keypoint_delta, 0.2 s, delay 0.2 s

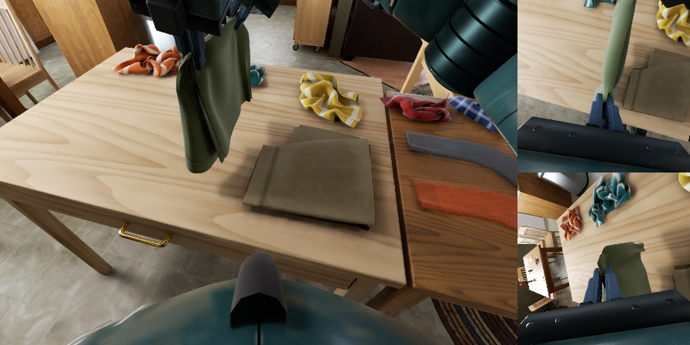R -48 166 571, -44 77 46, 80 57 -19, 8. L -98 163 380, -8 92 37, 96 17 -23, 6. Base. Head 0 48. Camera 1260, 0 74 67, 100 0 0

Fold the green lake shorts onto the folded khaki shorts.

R500500500504502500497497502 L500500500495498501506500498 B482454501 E500500
